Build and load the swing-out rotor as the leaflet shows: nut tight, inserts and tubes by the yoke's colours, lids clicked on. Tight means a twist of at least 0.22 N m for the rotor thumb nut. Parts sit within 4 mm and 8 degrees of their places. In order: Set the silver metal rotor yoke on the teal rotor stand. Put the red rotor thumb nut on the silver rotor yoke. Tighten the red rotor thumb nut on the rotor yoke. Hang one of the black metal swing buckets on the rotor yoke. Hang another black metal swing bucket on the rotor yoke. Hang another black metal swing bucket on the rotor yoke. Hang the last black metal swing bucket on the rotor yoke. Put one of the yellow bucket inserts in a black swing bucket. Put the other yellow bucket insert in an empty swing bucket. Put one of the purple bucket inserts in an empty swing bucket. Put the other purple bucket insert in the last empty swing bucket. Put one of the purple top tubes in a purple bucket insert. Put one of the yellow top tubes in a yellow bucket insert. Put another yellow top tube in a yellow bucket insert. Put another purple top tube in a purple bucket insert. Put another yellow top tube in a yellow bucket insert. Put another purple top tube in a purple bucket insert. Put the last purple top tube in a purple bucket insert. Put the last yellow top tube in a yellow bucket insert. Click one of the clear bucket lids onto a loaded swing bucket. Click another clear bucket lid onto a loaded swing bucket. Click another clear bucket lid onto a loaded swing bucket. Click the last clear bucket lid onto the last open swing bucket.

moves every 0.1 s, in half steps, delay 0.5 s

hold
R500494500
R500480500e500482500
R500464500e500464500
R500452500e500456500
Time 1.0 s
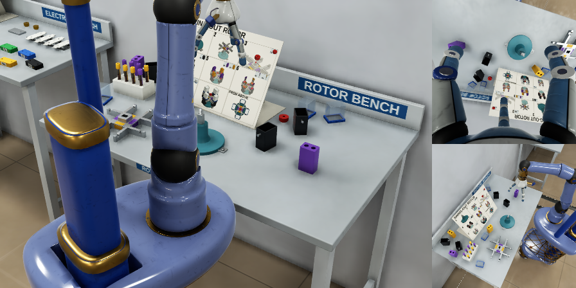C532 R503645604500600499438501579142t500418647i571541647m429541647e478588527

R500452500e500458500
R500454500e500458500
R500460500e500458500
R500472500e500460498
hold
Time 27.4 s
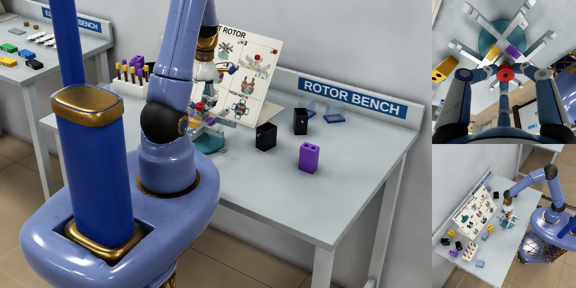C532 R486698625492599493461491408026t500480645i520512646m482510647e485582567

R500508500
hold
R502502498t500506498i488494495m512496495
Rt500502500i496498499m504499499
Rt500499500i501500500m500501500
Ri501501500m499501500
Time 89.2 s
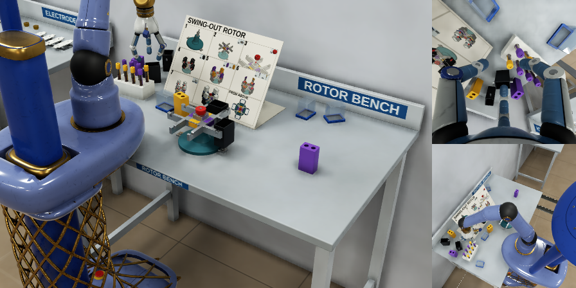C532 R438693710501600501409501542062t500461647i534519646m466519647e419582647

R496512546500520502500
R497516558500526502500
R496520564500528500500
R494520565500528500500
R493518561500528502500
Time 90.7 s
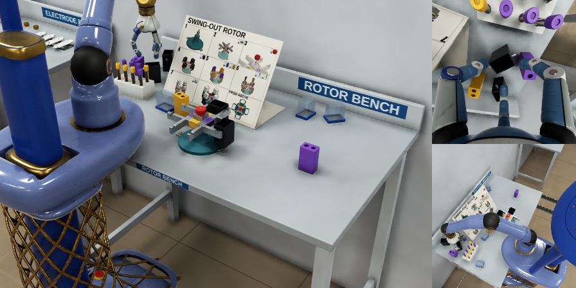C532 R436701738500600500435500576062t500461647i534519646m466519647e418599668

R502520500
R502532502
R504540501
R504538499
R500532500
R500522500
R500514500
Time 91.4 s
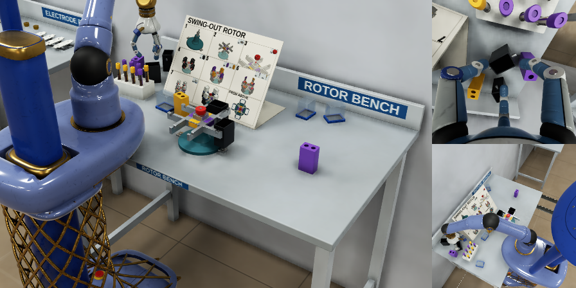C532 R436703738500600500435500576062t500461647i534519646m466519647e418600669

R500506500
hold
hold
hold
Rt500505500i496498500m505497500
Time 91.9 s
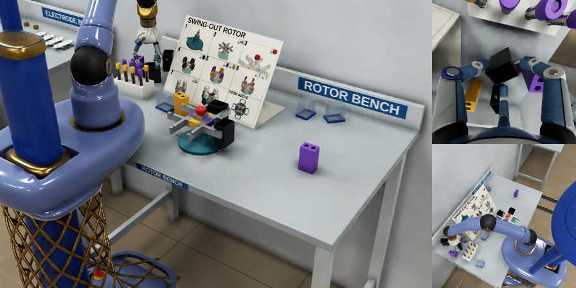C532 R436713738500600500435500576062t500461647i534519646m466519647e419605673

hold
Rt500505500i496498500
Rt500505500i496498500m505497500
Rt500505500i500501500m505497500
Rt500505500i501501500m505497500
Rt500501500i499499500m502499500
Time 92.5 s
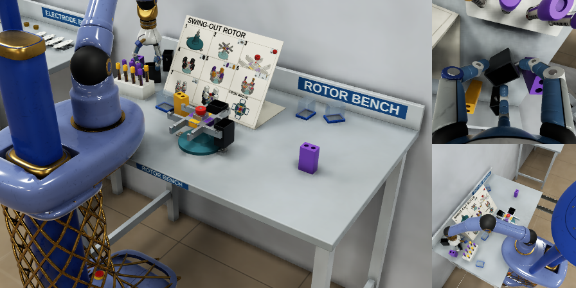C532 R436714738500600500435500576057t500464647i532518646m468518647e419605673

Rt500505498i493496498m506496497
Rt500509497i488493496m512493495
Rt500511496i485491495m515491494
Rt500511496i489494496m513490494
Ri491495497m512490495
Ri491495497
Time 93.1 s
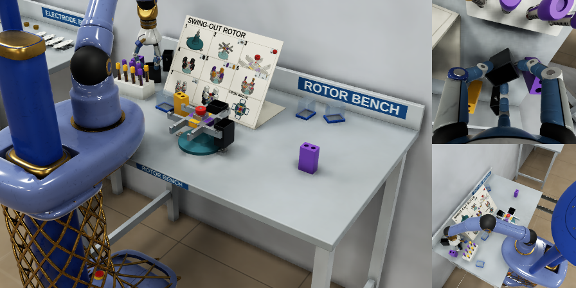C532 R436713738500600500435500576048t500470647i530517647m474516647e419605673

hold
Rm511489494
R500492500
R500480500
R502458500
R502432498
R501412496500502502500
R500402492498504502500m511489495
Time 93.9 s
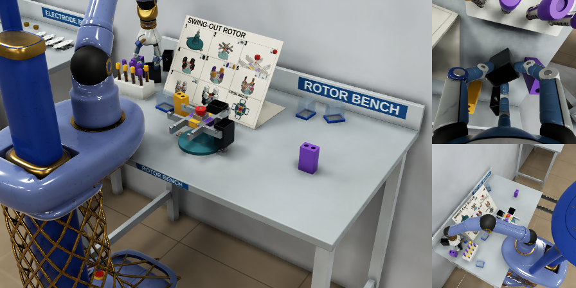C532 R436714738500600500435500576042t500471646i525514645m475515646e419605673

R507402478498514500500e487460462
R515412458498528500500
R520430436498542500500
R529454418498554500500
R532476407498560500500m511488495
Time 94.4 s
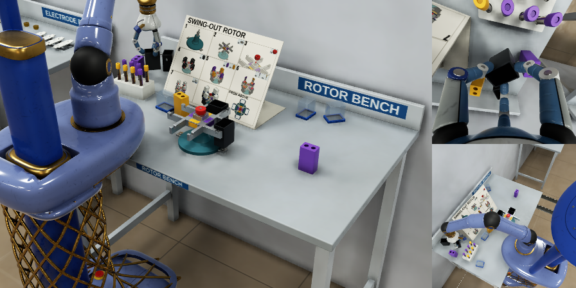C532 R436697738500600501436499577042t500471646i525514645m475515646e419598668

R533492402498562500500
R535500400498564500500
R535502400498564500500
R533502400498564500500
R533502400496564501500
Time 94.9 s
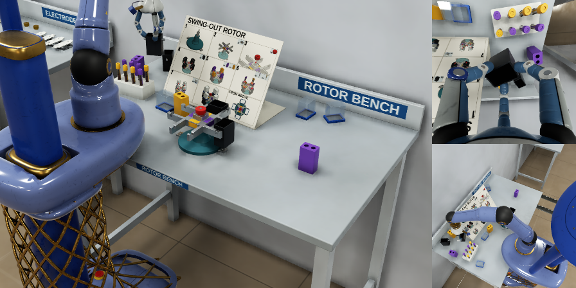C532 R443678719500600501473499596042t500471646i524514645m475515646e416583649

R534502398496564501500i494495498
R535502400498564500500
R535500400498566500500
R532500398496566501500
R533502400498564498500
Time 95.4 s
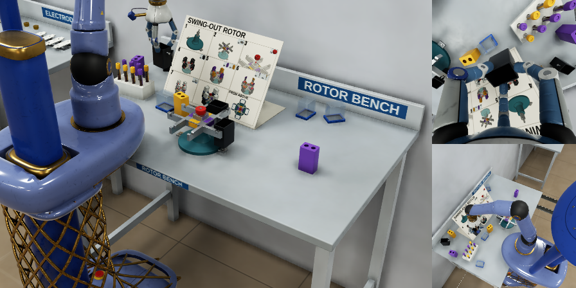C532 R452678692499600501533499594042t500471646i524514645m474514646e416575630

R535504400498564498500
R535508400498566500500
R534514406498568500500
R529522420496566501500
R519530440496558501500
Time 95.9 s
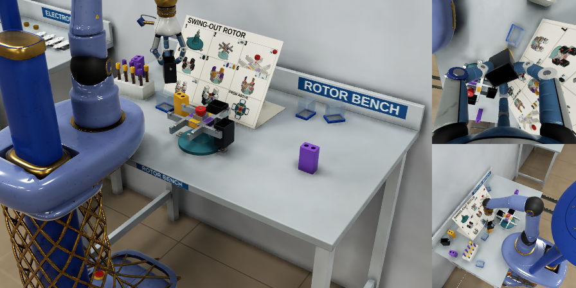C532 R460679667499600501578500563042t500471646i524514645m474514646e416572616

R512532464498542498500i495496498m512488494
R507528484498526498500
R503516495498514498500
R500506500500506500500
R500500500
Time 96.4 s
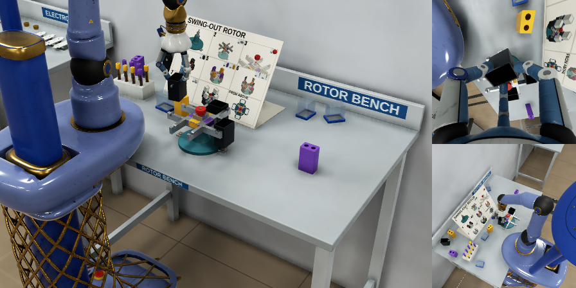C532 R468684642499600501600501501042t500471646i524514645m474514646e415571605

hold
hold
hold
Rt499511496i496497498m512487494
hold
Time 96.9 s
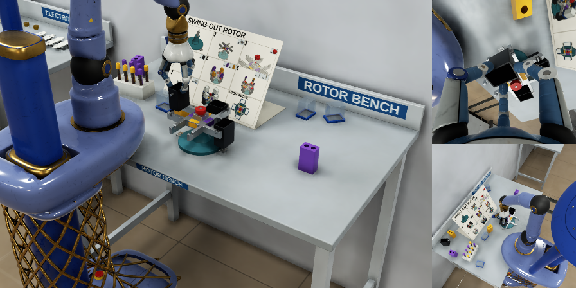C532 R469688640499600500599501488042t500471646i524514645m474514646e417571608

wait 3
R498500500
R498500502
hold
hold
Rt499511496i497496499m512488494
hold
R498502498498498500500
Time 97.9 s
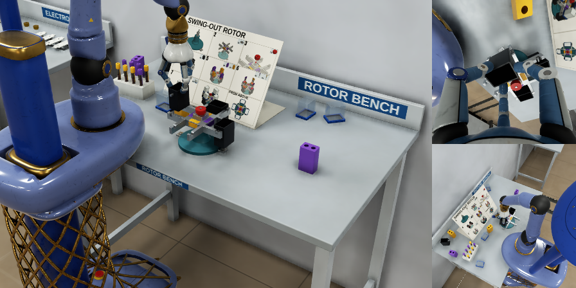C532 R469688640499600500599501488042t500470646i524514645m474514646e417571608

R495508497498496500500
R496512499
R498512500498498500500
R500510500
R500508500
hold
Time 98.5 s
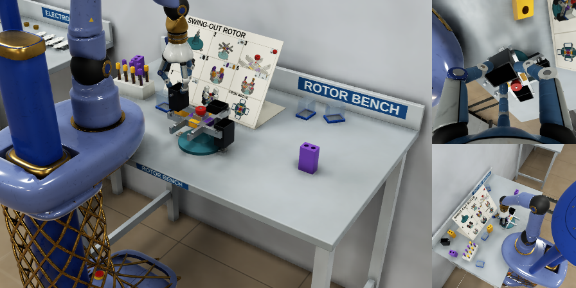C532 R468689640499600499599501490042t500470646i525513645m474514646e417571609

R500502500
R500500500
hold
R500500500
R500512500
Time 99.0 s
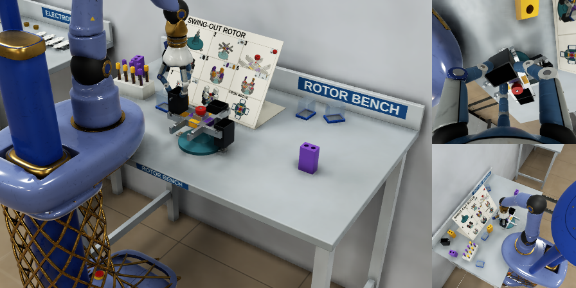C532 R468692639499600498600501491042t500470646i525513645m474514646e418572612

R500524500
R500536500
R500542500
R500538500
R500532498t499509497i497498499m509491496
R500522498t500503499i499499500m503497499
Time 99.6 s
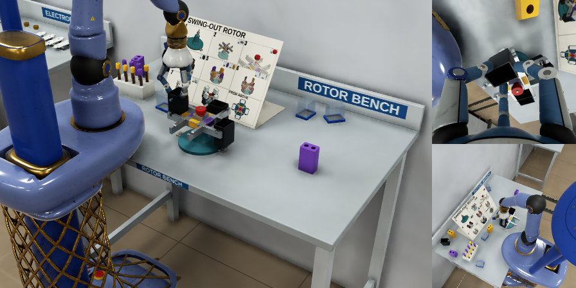C532 R468693639499600498600501490042t500470646i525513645m474514646e419572613

R500512500t500499500i501500500m499500500
R500506500t500499500i501500500m499500500
Rt500498500i502501500m499501500
Rt500498500i503501500m498501500
Rt500494500i506504501m495503500
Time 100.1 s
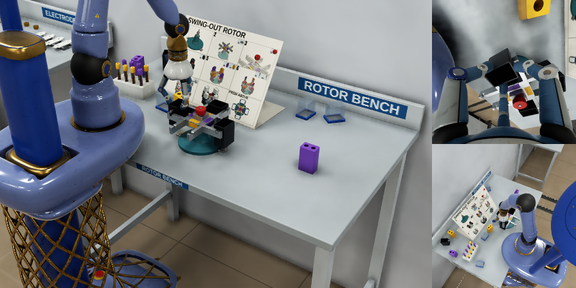C532 R468703639499600498600501490042t500470646i525513645m474514646e424574624

Rt500494500i509505501m494503500
Ri509506501m496503500
Ri508505501
R500496500i502501500m499501500
R500484500i499499500
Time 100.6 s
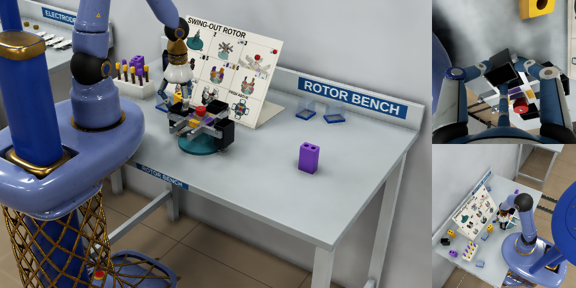C532 R468705639499600498600501490050t500466647i527515645m471516647e425575626

R499470504
R494456526502498500500i498499500
R485452551502494500500
R476468577500490500500
R473486596500488500500
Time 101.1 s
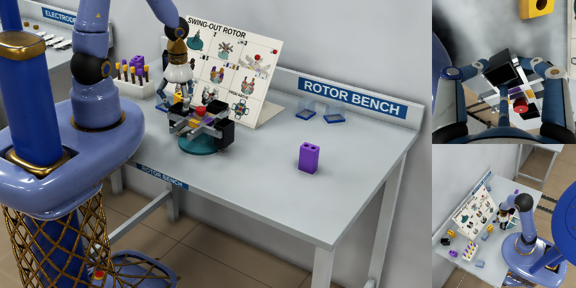C532 R468704639499600498600501491063t500461647i536521646m467519647e425575626

R470498605502488500500
R468502604504488501500e490512558
R470502601504488501500
R468504606504488501500
R468504606504488501500
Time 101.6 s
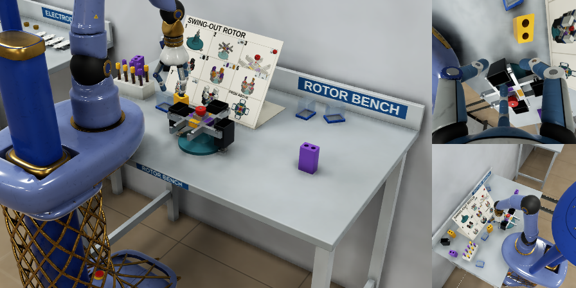C532 R464695655500600499600500497061t500461647i534519646m466519647e419573621

R470504603504488499500
R471504601504488499500
R472504603504488499500
R472502605504488499500
R474502604504488501500
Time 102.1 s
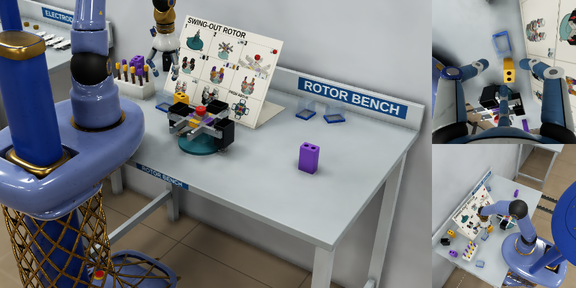C532 R456695681500600500600500507061t500461647i534519646m466519647e417576634

R477504606504488501500
R479506605504488499500
R481504605504486499500
R485504606504486499500
R493504606506488499500
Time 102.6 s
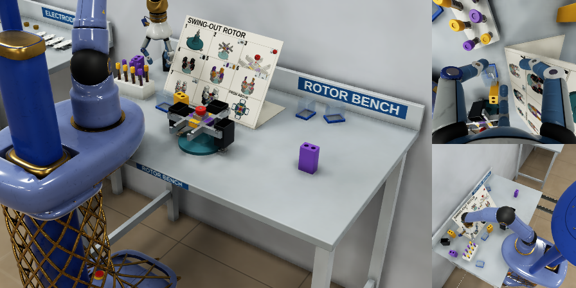C532 R448696712501600502598499519061t500461647i534519646m466519647e414586654

R501504606506488499500
R514504606504488499500
R527506601504488499500
R529512584504490501500
R527518564504490501500
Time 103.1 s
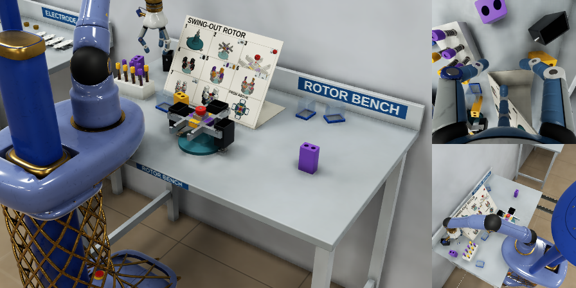C532 R443697742501600504595497531061t500461647i534519646m466519647e414601670

R517522537
R510522518504496499500
hold
R502504502
hold
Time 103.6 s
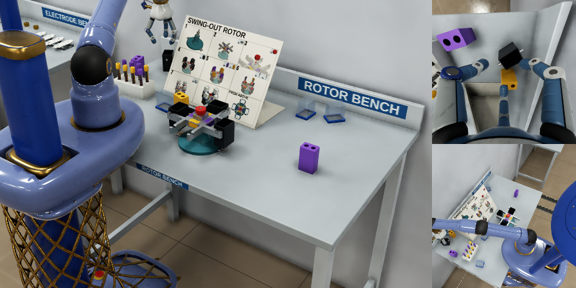C532 R448699766501600505591497541061t500461647i534519646m466519647e423628685

hold
hold
R502508500
R502520502
R504534501
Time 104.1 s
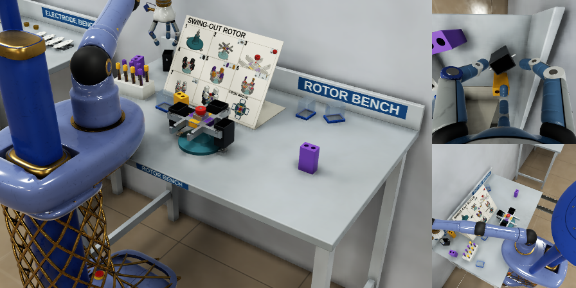C532 R449702768502600507590496542061t500461647i534519646m466519647e425633686

R504542501
R504540499
R502534500
R500524498
R500514500
hold
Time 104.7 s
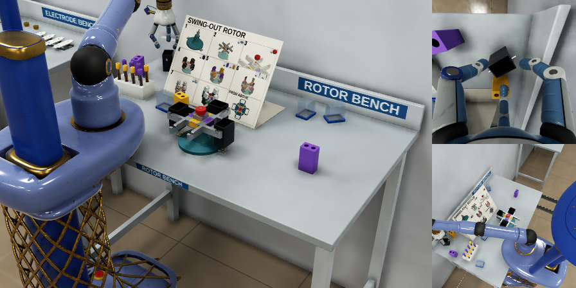C532 R450706768502600507590496542061t500461647i534519646m466519647e425634686

R500502500
hold
hold
R500498500t500503500i498499500m503499500
Rt500505500i496498500m505498500
